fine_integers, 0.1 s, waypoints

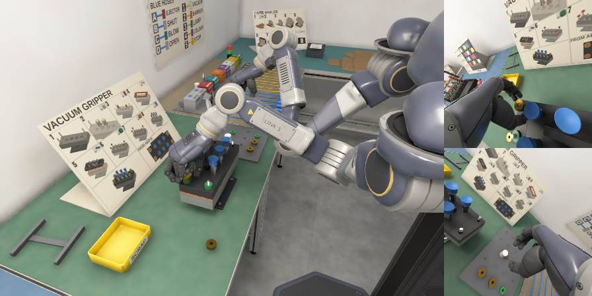R 490 -249 993, 1 0 -100, 98 21 1, 32, tips 15 23 124, 24 70 125, 7 70 126, -10 40 66, -21 39 60. L 515 94 933, -1 0 -100, -75 -67 0, 36, tips 15 -21 124, 23 -72 126, 6 -72 126, -10 -40 65, -21 -39 58. Base. Camera 210 572 1411, 32 -75 -57, -92 -40 0
49022,-24864,99292,19784,24369,74,3244,1529,2291,12431,2371,7029,12504,685,7042,12558,-998,4012,6580,-2122,3880,5979,51490,9386,93326,-28663,12853,94,3556,1519,-2137,12441,2338,-7164,12556,597,-7222,12582,-976,-4013,6456,-2141,-3919,5777,0,0,0

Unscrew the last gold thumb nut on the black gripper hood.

48948,-24819,99332,19774,24357,51,3165,1459,2375,12431,2369,7035,12502,683,7053,12563,-1001,4008,6547,-2108,3882,5986,51529,9456,93429,-25301,18740,39,3677,1469,-2021,12454,2337,-7183,12560,593,-7271,12589,-975,-4016,6521,-2133,-3916,5879,71,78,0
